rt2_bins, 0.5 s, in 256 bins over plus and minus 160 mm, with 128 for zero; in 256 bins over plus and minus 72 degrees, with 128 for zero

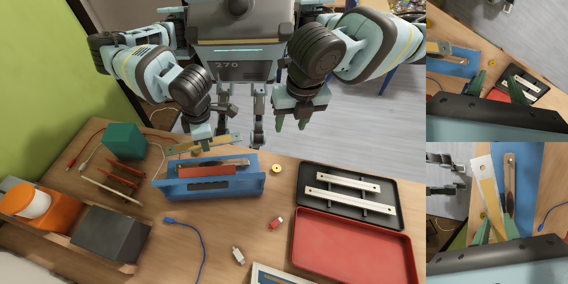R 531 -68 143, 0 0 -100, 95 31 0, 31. L 501 161 201, 0 0 -100, -17 98 0, 48. Camera 841 56 624, -54 -17 -82, -14 98 -11

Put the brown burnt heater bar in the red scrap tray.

0 107 72 141 128 128 162 209 131 112 125 128 128 163 151
